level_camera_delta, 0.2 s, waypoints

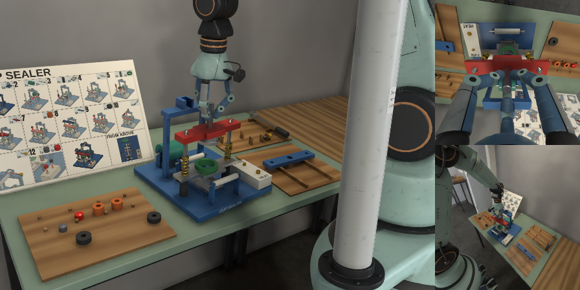R 7 348 911, 1 100 0, -98 1 -19, 9, tips 0 -14 146, 12 6 146, -10 5 146. Base. Camera 571, 3 43 90, 100 -7 0

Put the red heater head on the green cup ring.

R500505500500500500499t500520489i478484483m523486481 B500500500
